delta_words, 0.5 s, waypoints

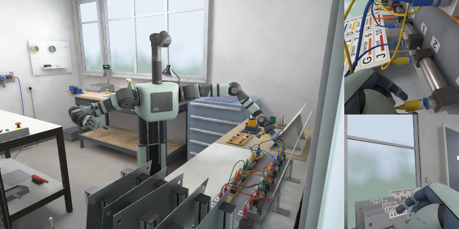R -300 313 1003, 88 41 -24, -3 -46 -89, 17, tips 13 19 105, 13 60 105, 6 36 62, -8 33 56. L 648 543 1311, 63 71 -30, 27 16 95, 12, tips 12 -22 104, 12 -57 105, 5 -37 61, -8 -34 55. Base. Camera 632, 0 25 97, 100 1 0

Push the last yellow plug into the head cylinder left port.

R right 0 tipaway 0t500500500i500501500m500500500r500500500 L right 1 down 1 away 1 tipaway 0 close 7t500495500i500503500m500501501r500500500
